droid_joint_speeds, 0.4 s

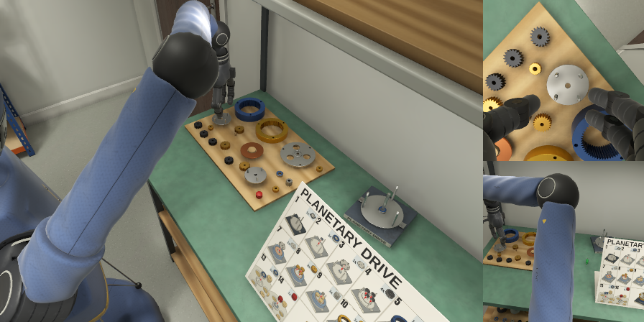R joints 134 -2 -116 85 -67 46 128, 732 190 85, 0 0 -100, 68 73 0, 58, tips 0 -41 176, 15 40 178, -15 40 178. Torso joints 340. Base. Camera 293 -747 844, 34 62 -71, 87 -49 -2

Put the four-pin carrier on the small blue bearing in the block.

[-0.01, -0.04, 0.01, -0.04, -0.01, 0.03, -0.03, 0.62, 0.000, 0.000, 0.000, 0.000, 0.000, 0.000, 0.000, 0.000, 0.000, 0.000, 0.000, 0.000, 0.000]
